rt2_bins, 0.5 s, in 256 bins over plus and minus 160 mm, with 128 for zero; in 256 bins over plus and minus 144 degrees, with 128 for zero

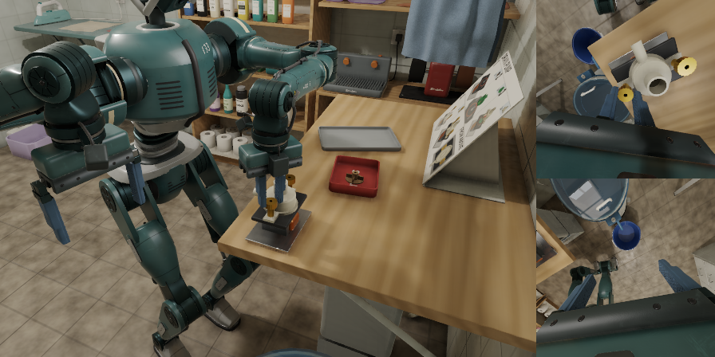R 381 -381 213, 0 0 -100, 0 -100 0, 110. L 453 -86 113, 0 0 -100, 42 91 0, 26. Base. Camera 857 -560 560, -55 64 -54, 76 65 0

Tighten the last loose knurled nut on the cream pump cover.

0 128 128 128 128 128 128 0 128 127 128 128 128 104 216 128 128 128
